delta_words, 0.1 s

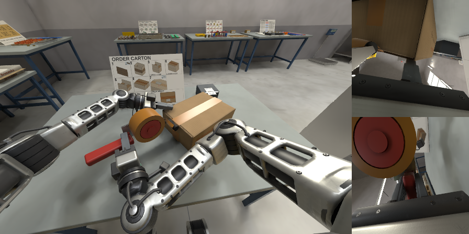R -163 308 234, -43 0 90, -3 100 -1, 22. L -27 329 435, 93 32 16, -16 -1 99, 0. Base. Head -8 42. Camera 452, 0 67 74, 100 0 0

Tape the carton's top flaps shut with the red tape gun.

R right 4 down 14 away 4 tipaway 1 tipright 2 close 10 L down 10 near 1 tipnear 1 tipleft 1 open 1 B500500500
